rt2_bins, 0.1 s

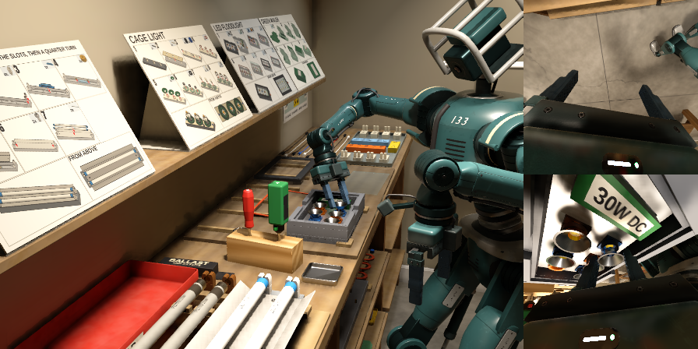R 338 -229 72, -17 48 -86, -94 -35 -1, 44. L 406 517 183, -1 0 -100, -75 -66 0, 110. Base. Camera 854 1396 675, -16 -94 -29, -98 18 -2

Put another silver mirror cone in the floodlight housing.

0 128 128 125 128 128 128 176 128 128 128 128 128 128 0 128 128 128
